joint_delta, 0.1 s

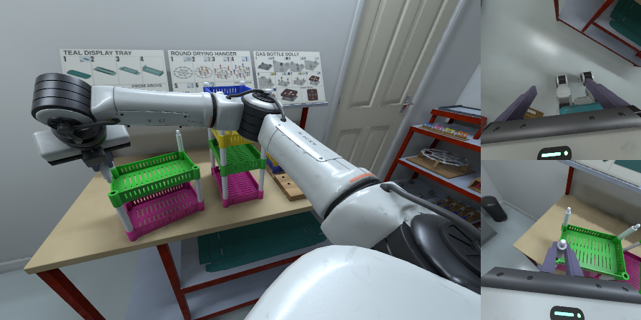R joints 103 28 -87 91 -121 86 73, 652 -144 292, 70 -13 -71, -18 -98 0, 18. L joints 101 36 -71 130 -66 103 -81, 282 118 232, 0 0 -100, 0 -100 0, 128. Torso joints 355. Base. Head -51 30. Camera 128 -69 530, 55 -67 -50, -77 -63 0

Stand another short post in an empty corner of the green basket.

R477499489508476483518482 L500501500500500500500500 B500500500
